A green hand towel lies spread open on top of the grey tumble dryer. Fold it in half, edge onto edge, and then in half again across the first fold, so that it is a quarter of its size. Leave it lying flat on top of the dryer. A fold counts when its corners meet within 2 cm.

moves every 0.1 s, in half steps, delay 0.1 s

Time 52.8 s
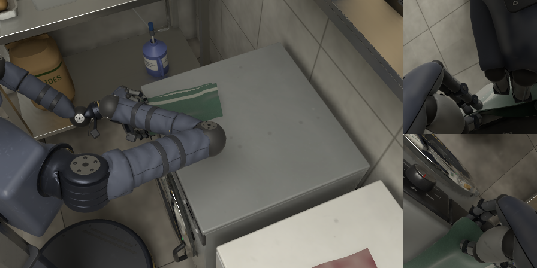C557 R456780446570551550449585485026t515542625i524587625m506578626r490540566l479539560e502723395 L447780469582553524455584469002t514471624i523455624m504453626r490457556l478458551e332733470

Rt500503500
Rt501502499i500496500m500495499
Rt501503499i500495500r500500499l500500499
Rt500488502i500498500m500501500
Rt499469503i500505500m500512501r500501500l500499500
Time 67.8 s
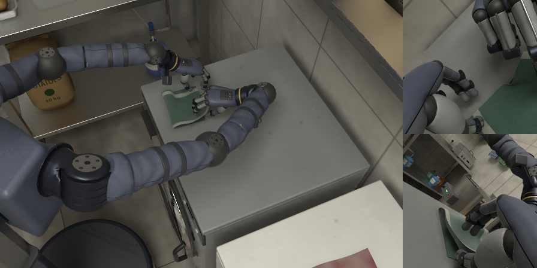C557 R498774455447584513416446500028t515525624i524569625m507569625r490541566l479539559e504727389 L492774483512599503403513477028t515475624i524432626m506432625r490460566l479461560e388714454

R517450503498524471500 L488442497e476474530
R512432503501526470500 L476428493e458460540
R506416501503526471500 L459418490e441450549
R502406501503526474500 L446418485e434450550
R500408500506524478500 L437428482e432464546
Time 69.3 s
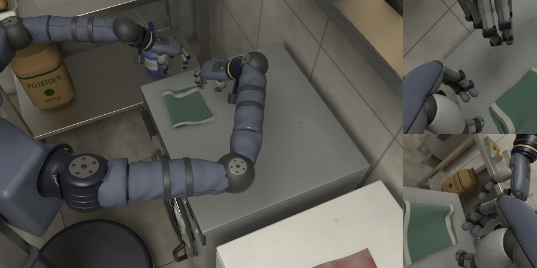C557 R504743457492596527408483534028t515525624i524569625m507569625r490541566l479539559e518708363 L476746478514599504404514477028t515475624i524432626m506432625r490460566l479461560e366699470

hold
hold
R489518498495490497500t500491500i500509500m500509500
R480538498490480494500t500484500i500516500m500516500
R475550499488474493500
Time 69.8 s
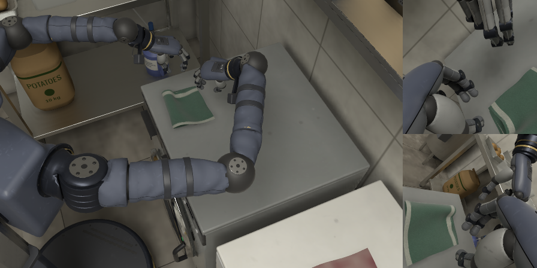C557 R503745456492597525406484532031t515524624i524570625m507570625r490541566l479539559e518709364 L476746478514599504404514477028t515475624i524432626m506432625r490460566l479461560e366699471

R474554501488472493500
R475556499486472492500
R476556498486472492500
R479558500486472492500e484510544
R481558501486472492500e482506550
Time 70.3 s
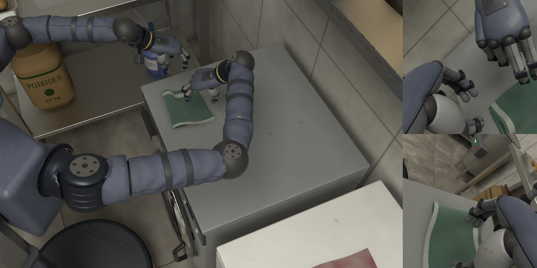C557 R496760456494599511401493508060t515509624i524584625m507584625r490541566l479539559e514713375 L476746479513599504404514477028t515475624i524432626m506432625r490460566l479461560e366699471

R486554501488474493500e481512544 L500500500
R490550501490478494500
R496542500493486496500
R500534500
R500524500
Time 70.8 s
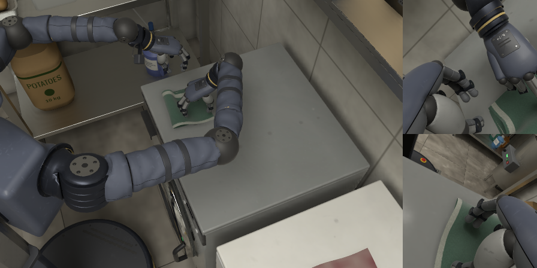C557 R493774455499600500401499487060t515509624i524584625m507585625r490541566l479539559e510717386 L476746479514599504404514477028t515475624i524432626m506432625r490460566l479461560e366699471

R498516499
hold
R497502501
R492500498
R486498496
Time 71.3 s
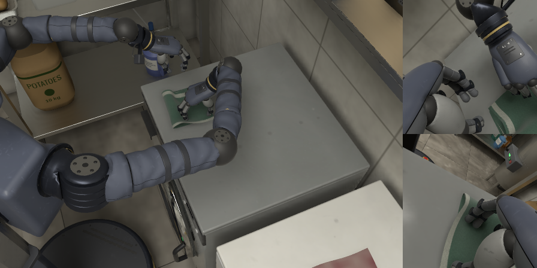C557 R493778455499600500401499486060t515509624i524584625m507585625r490541566l479539559e509718386 L476746479514599504404514477028t515475624i524432626m506432625r490460566l479461560e366699471

R481498496
R478500494
R478500494
R480500495
R483500497
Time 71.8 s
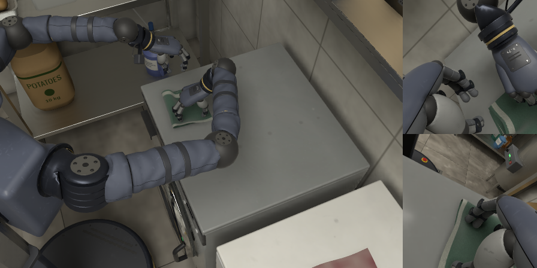C557 R488778454499600500401499486060t515509624i524584625m507585625r490541566l479539559e510719385 L476746479514599504404514477028t515475624i524432626m506432625r490460566l479461560e366699471

R488498497
R494488499
R500474500502502501500
R509446501507516504500
R519422499512530507500e525470450
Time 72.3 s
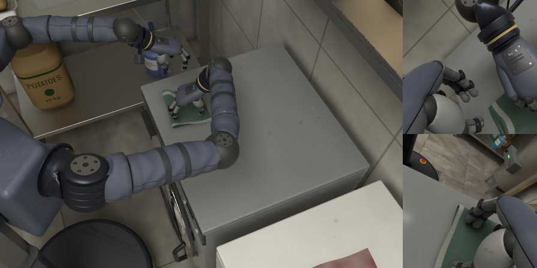C557 R485775454499600501401499487060t515509624i524584625m507585625r490541566l479539559e510718383 L476746479514599504404514477028t515475624i524432626m506432625r490460566l479461560e366699471

R532414500516534509500e525466441
R540418503517536510500e521474445
R550424506517536510500e516478445
R554428506517534510500
R552440507516530509500
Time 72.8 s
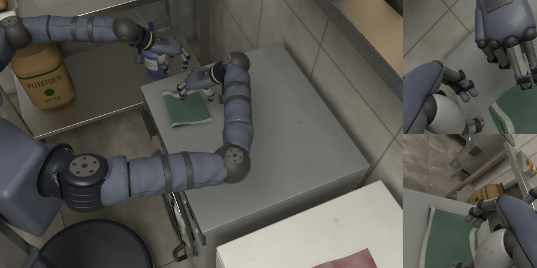C557 R495754455493598516402491518060t515509624i524584625m507585625r490541566l479539559e516711369 L476746478514599504404514477028t515475624i524432626m506432625r490460566l479461560e366699471

R543454506512526507500
R526474503507516504500
R509492501
hold
R497500501
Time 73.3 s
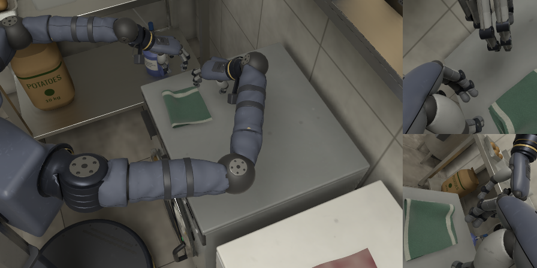C557 R504743457492596526408483535060t515509624i524584625m507585625r490541566l479539559e518708362 L476746478514599504404514477028t515475624i524432626m506432625r490460566l479461560e366699471

R497502501500498500500
R491516499497492498500
R482532499492484498500
R478548499489476496500
R475558499487470495500
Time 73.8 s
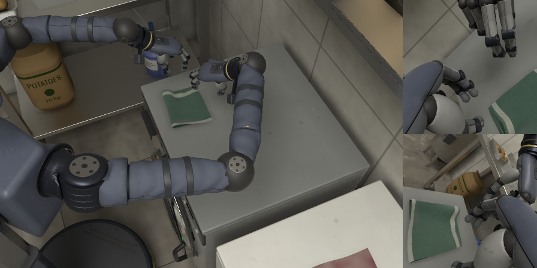C557 R502747456491597523406485529060t515509624i524584625m507585625r490541566l479539559e517710365 L476746478514599504404514477028t515475624i524432626m506432625r490460566l479461560e366699471

R472562500484468495500e486514552
R475562499484468495500e484512555
R478562499487468495500
R481564501487468495500
R487556502487472495500
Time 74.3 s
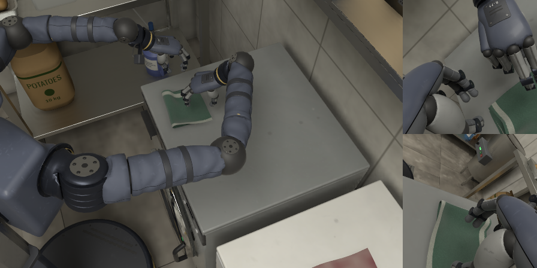C557 R495764456491599508400491502060t515509624i524584625m507585625r490541566l479539559e513714379 L476746479514599504404514477028t515475624i524432626m506432625r490460566l479461560e366699471

R493544500490480497500
R496538500495490497500
R498536499
R500526500500500500500
R500514500
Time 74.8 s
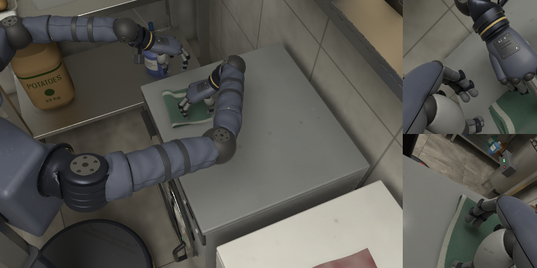C557 R493777455494600499401494486060t515509624i524584625m507585625r490541566l479539559e508719387 L476746479514599504404514477028t515475624i524432626m506432625r490460566l479461560e366699471

hold
R498502499
R494502499
R490500497
R489500496
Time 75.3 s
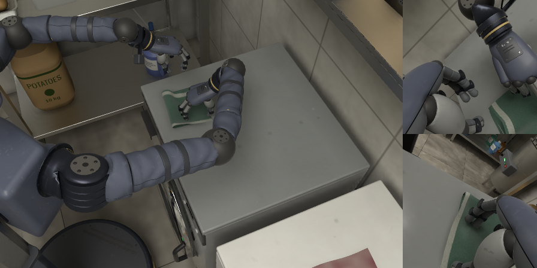C557 R493779455493600499401493487061t515509624i524584625m507585625r490541566l479539559e508720387 L476746478514599504404514477028t515475624i524432626m506432625r490460566l479461560e366699471

R486500496501500498500
R486498496500500496500t500501501
R486498496501500494500e507490492
R486498496501500494500
R486498496500500496500t500502500
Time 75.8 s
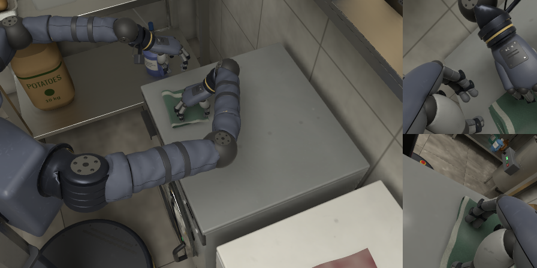C557 R489779454497600500401497486061t515508625i524584625m507585625r490541566l479539559e509719385 L476746479513599504404514477028t515475624i524432626m506432625r490460566l479461560e366699471

R489498496t500500499i500499500
R490500497t500504500i500497500m500497500r500500499
R492500498t500510500i499494500m500494500r500500497l500500497
R497496498t500509500l501500497
R498488499t500505500i500496500r500500497
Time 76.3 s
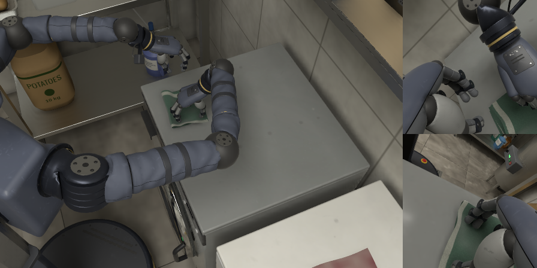C557 R487778453499600500401499486055t515512625i524582625m507582625r490541565l479539559e510719384 L476746479514599504404514477028t515475624i524432626m506432625r490460566l479461560e366699471

R500476500t500502499i500496500m500497500r500500497l501501498
R503464499503508502500t500494500i501504500m500503500r500500502l500500502
R509454501509518505500t500492500i500507500m500506500r500500502l500500504
R520442502512524507500i500507500
R529432503514528508500r500500502l500500502
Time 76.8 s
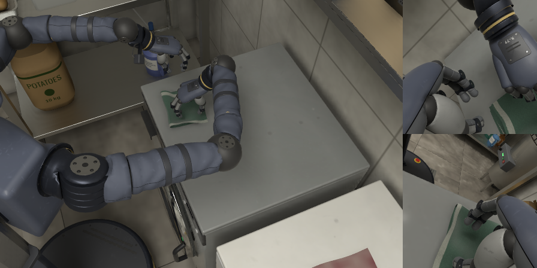C557 R487771454497600503400497493053t515513624i524581625m507581625r490540564l479539558e512716380 L476746479514599504404514477028t515475624i524432626m506432625r490460566l479461560e366699471

R535430504514532508500e518474453
R539432504516532509500e517474452
R543434506517532507500
R545438506514530508500
R538448506512526507500
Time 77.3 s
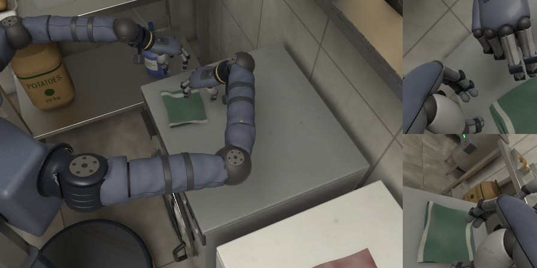C557 R497752455493598518403489521060t515509624i524584625m507584625r490540566l479539560e517710368 L476746479514599504404514477028t515475624i524432626m506432625r490460566l479461560e366699471

R530462504510520506500
R515480502505510503500
R504494500
hold
R499500502
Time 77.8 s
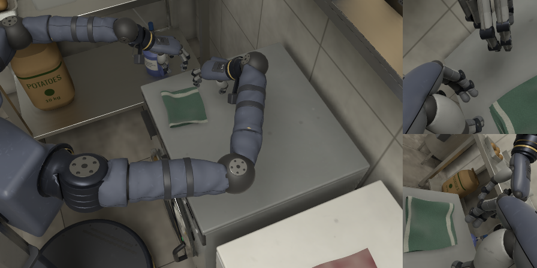C557 R504743457492596526408483534060t515509624i524584625m507584625r490540566l479539560e518709363 L476746478514599504404514477028t515475624i524432626m506432625r490460566l479461560e366699471

R499500497
R506508478506500501500
R512516456512502503500
R518522437514502504500
R521526429518500506500
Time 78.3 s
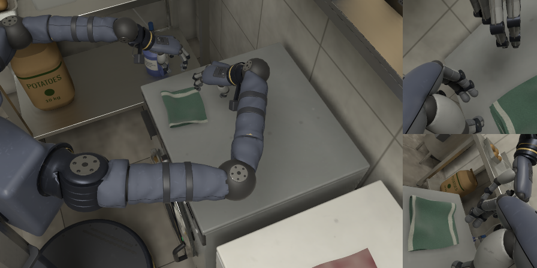C557 R505745452491595531408481534060t515509624i524584625m507584625r490540566l479539560e518709356 L476746479514599504404514477028t515475624i524432626m506432625r490460566l479461560e366699471

R522528427518498506500
R521526429518500506500
R517524438516500505500
R514520448511500504500
R508512470
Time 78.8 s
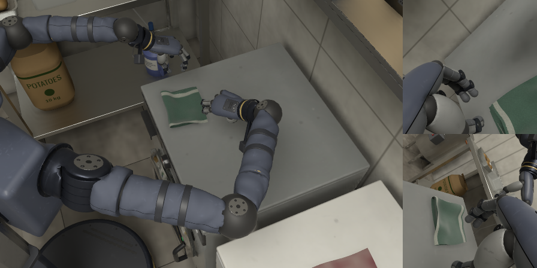C557 R510752434487588546409471530060t515509624i524584625m507584625r490540566l479539560e517706334 L476746479514599504404514477028t515475624i524432626m506432625r490460566l479461560e366699471

R502504492502500501500
hold
hold
hold
hold
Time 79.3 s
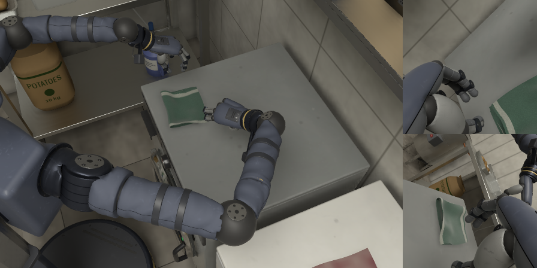C557 R511753430486587548409470529060t515509624i524584625m507584625r490540566l479539560e516704331 L476746479513599504404514477028t515475624i524432626m506432625r490460566l479461560e366699471

R501500498
hold
hold
R500500500
hold
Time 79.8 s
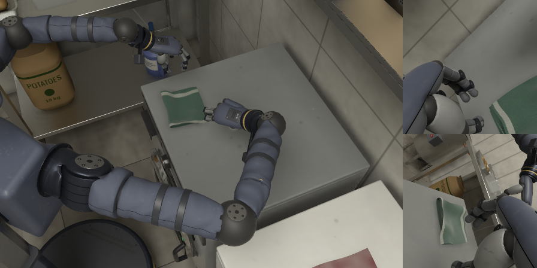C557 R512753430486587548409470529060t515509624i524584625m507584625r490540566l479539560e516704331 L476746479514599504404514477028t515475624i524432626m506432625r490460566l479461560e366699471

hold
hold
hold
hold
hold
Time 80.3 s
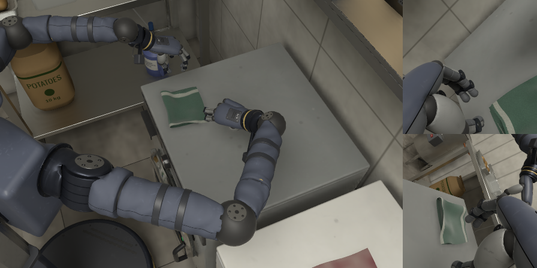C557 R512753430486587548409470529060t515509624i524584625m507584625r490540566l479539560e516704331 L476746479514599504404514477028t515475624i524432626m506432625r490460566l479461560e366699471

hold
hold
hold
hold
hold
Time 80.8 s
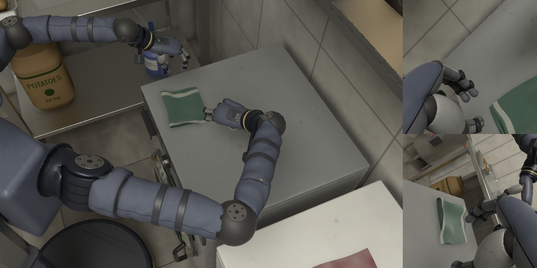C557 R512753430486587548409470529060t515509624i524584625m507584625r490540566l479539560e516704331 L476746479514599504404514477028t515475624i524432626m506432625r490460566l479461560e366699471

hold
hold
hold
hold
hold
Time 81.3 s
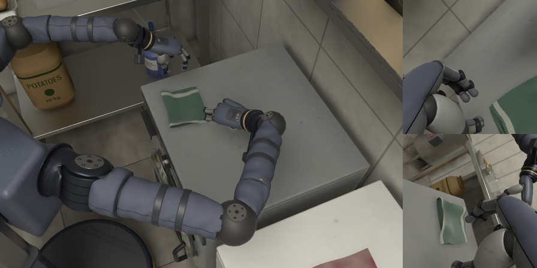C557 R512753430486587548409470529060t515509624i524584625m507584625r490540566l479539560e516704331 L476746479514599504404514477028t515475624i524432626m506432625r490460566l479461560e366699471

done
